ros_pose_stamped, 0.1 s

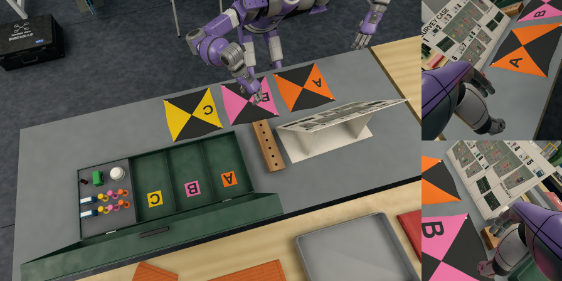R 525 -321 141, 0 0 -100, 77 63 0, 56, tips 15 14 124, 21 84 125, 4 84 125, -12 85 122. L 363 284 136, 0 1 -100, -82 57 1, 50, tips 16 -17 124, 21 -81 125, 4 -83 125, -12 -85 122. Base. Camera 1046 -617 1022, -37 8 -93, 25 97 -2
right_pose: {position: {x: 0.5247, y: -0.3207, z: 0.1413}, orientation: {x: 0.428, y: 0.904, z: -0.001, w: 0.001}}
right_gripper: {position: 0.0556}
right_thumb: {thumb_x: 0.0152, thumb_y: 0.0137, thumb_z: 0.1242}
right_index: {index_x: 0.0207, index_y: 0.0843, index_z: 0.1254}
right_middle: {middle_x: 0.0039, middle_y: 0.0843, middle_z: 0.1251}
right_ring: {ring_x: -0.0120, ring_y: 0.0855, ring_z: 0.1218}
left_pose: {position: {x: 0.3627, y: 0.2838, z: 0.1357}, orientation: {x: -0.461, y: 0.887, z: 0.003, w: 0.000}}
left_gripper: {position: 0.0500}
left_thumb: {thumb_x: 0.0158, thumb_y: -0.0170, thumb_z: 0.1242}
left_index: {index_x: 0.0209, index_y: -0.0806, index_z: 0.1252}
left_middle: {middle_x: 0.0041, middle_y: -0.0834, middle_z: 0.1248}
left_ring: {ring_x: -0.0124, ring_y: -0.0850, ring_z: 0.1216}
base: {forward: 0.0000, left: 0.0000, turn_left: 0.000}

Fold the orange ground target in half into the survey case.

right_pose: {position: {x: 0.5297, y: -0.2740, z: 0.1373}, orientation: {x: 0.356, y: 0.934, z: -0.001, w: 0.001}}
right_gripper: {position: 0.0595}
right_thumb: {thumb_x: 0.0147, thumb_y: 0.0088, thumb_z: 0.1241}
right_index: {index_x: 0.0208, index_y: 0.0835, index_z: 0.1254}
right_middle: {middle_x: 0.0039, middle_y: 0.0840, middle_z: 0.1251}
right_ring: {ring_x: -0.0121, ring_y: 0.0853, ring_z: 0.1218}
left_pose: {position: {x: 0.3704, y: 0.2517, z: 0.1307}, orientation: {x: -0.394, y: 0.919, z: -0.001, w: -0.002}}
left_gripper: {position: 0.0597}
left_thumb: {thumb_x: 0.0153, thumb_y: -0.0093, thumb_z: 0.1244}
left_index: {index_x: 0.0209, index_y: -0.0838, index_z: 0.1254}
left_middle: {middle_x: 0.0041, middle_y: -0.0838, middle_z: 0.1251}
left_ring: {ring_x: -0.0124, ring_y: -0.0843, ring_z: 0.1216}
base: {forward: 0.0001, left: -0.0002, turn_left: 0.000}
